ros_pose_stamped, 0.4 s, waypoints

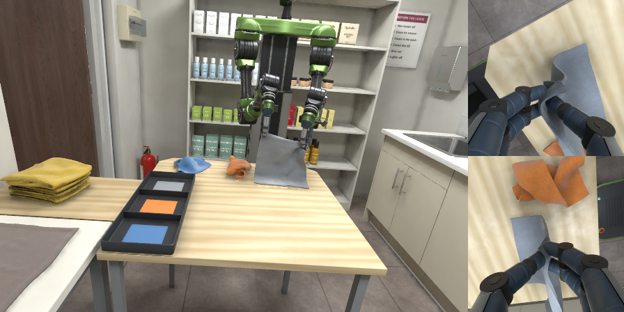R 556 -141 209, 3 -1 -100, -99 13 -3, 0, tips 0 -6 146, 12 4 146, -12 5 148. L 566 50 167, 3 0 -100, 83 -55 3, 0, tips 0 7 145, 12 -7 146, -12 -6 147. Base. Camera 1784 -359 534, -94 7 -34, 4 100 8
right_pose: {position: {x: 0.5558, y: -0.1409, z: 0.2088}, orientation: {x: -0.659, y: 0.752, z: -0.014, w: 0.010}}
right_gripper: {position: 0.0000}
right_thumb: {thumb_x: 0.0000, thumb_y: -0.0056, thumb_z: 0.1459}
right_index: {index_x: 0.0115, index_y: 0.0042, index_z: 0.1465}
right_middle: {middle_x: -0.0115, middle_y: 0.0052, middle_z: 0.1476}
left_pose: {position: {x: 0.5665, y: 0.0502, z: 0.1674}, orientation: {x: 0.881, y: 0.473, z: 0.014, w: 0.009}}
left_gripper: {position: 0.0000}
left_thumb: {thumb_x: 0.0000, thumb_y: 0.0075, thumb_z: 0.1453}
left_index: {index_x: 0.0115, index_y: -0.0073, index_z: 0.1461}
left_middle: {middle_x: -0.0115, middle_y: -0.0062, middle_z: 0.1467}
base: {forward: 0.0000, left: 0.0000, turn_left: 0.000}

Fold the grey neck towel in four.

right_pose: {position: {x: 0.5131, y: -0.1390, z: 0.1690}, orientation: {x: -0.660, y: 0.751, z: -0.001, w: 0.003}}
right_thumb: {thumb_x: 0.0000, thumb_y: 0.0209, thumb_z: 0.1288}
right_index: {index_x: 0.0115, index_y: -0.0146, index_z: 0.1357}
right_middle: {middle_x: -0.0115, middle_y: -0.0181, middle_z: 0.1350}
left_pose: {position: {x: 0.5207, y: 0.0540, z: 0.1263}, orientation: {x: 0.883, y: 0.469, z: 0.000, w: -0.002}}
left_thumb: {thumb_x: 0.0000, thumb_y: -0.0183, thumb_z: 0.1298}
left_index: {index_x: 0.0115, index_y: 0.0127, index_z: 0.1362}
left_middle: {middle_x: -0.0115, middle_y: 0.0146, middle_z: 0.1358}
base: {forward: -0.0002, left: 0.0004, turn_left: 0.000}
